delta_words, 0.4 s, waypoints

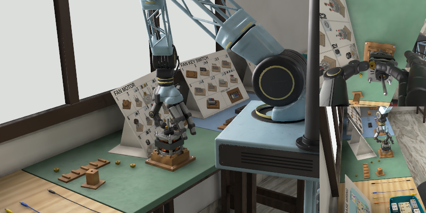R -1 604 1726, -1 100 0, 80 0 -61, 14, tips 0 -21 157, 30 95 176, 0 17 160, -30 97 176. Base. Camera 1524, -2 29 96, 100 6 0

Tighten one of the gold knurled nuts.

R tipaway 0 open 4t500498500i500499500m500502500r500500500 B500500500
